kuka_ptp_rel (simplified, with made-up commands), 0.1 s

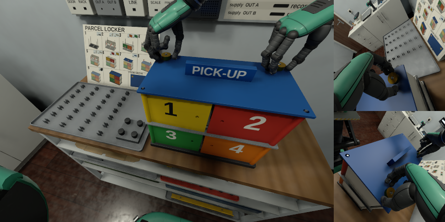R joints 116 42 -95 73 137 -93 -75, 515 -161 289, 0 -1 -100, -36 93 -1, 32, tips 15 22 124, 24 70 126, 6 70 126, -10 40 66, -22 39 60. L joints 138 11 -126 74 116 -112 146, 519 136 289, 0 0 -100, 20 -98 0, 34, tips 15 -22 124, 24 -69 126, 6 -71 125, -10 -40 66, -21 -39 60. Torso joints 229. Base. Head 15 40. Camera 143 22 478, 64 20 -74, 26 -96 -4

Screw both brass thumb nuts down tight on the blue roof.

R: PTP_REL {A1 0.09, A2 0.21, A3 -0.01, A4 0.28, A5 -0.05, A6 0.30, A7 0.48}
R: GRIP(23.2)
R: SET_index({index_x 0.0, index_y -1.5, index_z 0.0})
R: SET_middle({middle_x 0.0, middle_y -1.6, middle_z 0.0})
L: PTP_REL {A1 0.14, A2 0.16, A3 0.08, A4 0.46, A5 -0.17, A6 0.18, A7 -0.18}
L: GRIP(24.8)
L: SET_index({index_x 0.0, index_y 1.7, index_z 0.0})
L: SET_middle({middle_x 0.0, middle_y 1.3, middle_z 0.0})
